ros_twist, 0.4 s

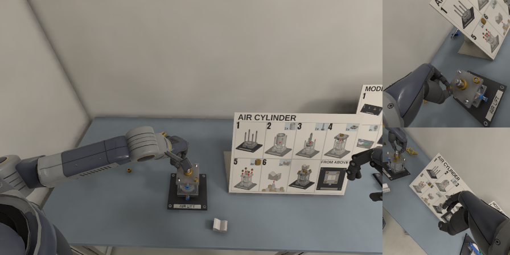R 402 -292 290, 0 0 -100, 87 50 0, 34, tips 15 22 125, 23 71 125, 6 71 125, -10 41 66, -21 39 60. L 455 155 128, 0 0 -100, -96 29 0, 0, tips 17 -36 124, 16 -57 125, 7 -45 62, -10 -43 56, -22 -42 51. Base. Head 15 45. Camera 111 21 667, 68 18 -71, 26 -97 0

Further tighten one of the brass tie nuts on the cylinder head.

right_twist: {linear: {x: 0.000, y: 0.000, z: 0.000}, angular: {x: 0.00, y: 0.00, z: 0.00}}
right_gripper: {position: 0.034}
right_thumb: {thumb_x: 0.000, thumb_y: 0.000, thumb_z: 0.000}
right_index: {index_x: 0.000, index_y: 0.000, index_z: 0.000}
right_middle: {middle_x: 0.000, middle_y: 0.000, middle_z: 0.000}
right_ring: {ring_x: 0.000, ring_y: 0.000, ring_z: 0.000}
right_little: {little_x: 0.000, little_y: 0.000, little_z: 0.000}
left_twist: {linear: {x: 0.000, y: -0.001, z: 0.000}, angular: {x: 0.00, y: 0.00, z: -0.07}}
left_gripper: {position: 0.000}
left_thumb: {thumb_x: 0.000, thumb_y: 0.000, thumb_z: 0.000}
left_index: {index_x: 0.000, index_y: 0.000, index_z: 0.000}
left_middle: {middle_x: 0.000, middle_y: 0.000, middle_z: 0.000}
left_ring: {ring_x: 0.000, ring_y: 0.000, ring_z: 0.000}
left_little: {little_x: 0.000, little_y: 0.000, little_z: 0.000}
cmd_vel: {linear: {x: 0.000, y: 0.000}, angular: {z: 0.000}}
head: {pan: 0.00, tilt: 0.00}
